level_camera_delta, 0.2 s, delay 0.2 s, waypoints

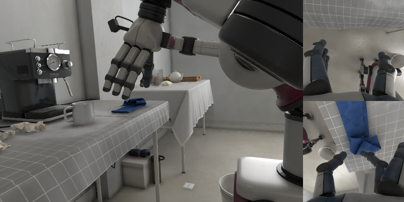R -75 75 1065, -3 100 3, -84 -4 54, 34, tips 0 -27 145, 23 103 129, 0 25 146, -23 102 130. L -43 38 500, -32 94 13, 39 0 92, 126, tips 0 76 145, 23 -74 147, 0 -74 147, -23 -74 147. Camera 948, -1 16 99, 100 5 0

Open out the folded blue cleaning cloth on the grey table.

R502525495499509499499t500500500i500500500m500499500r500501499 L500500500499501499500
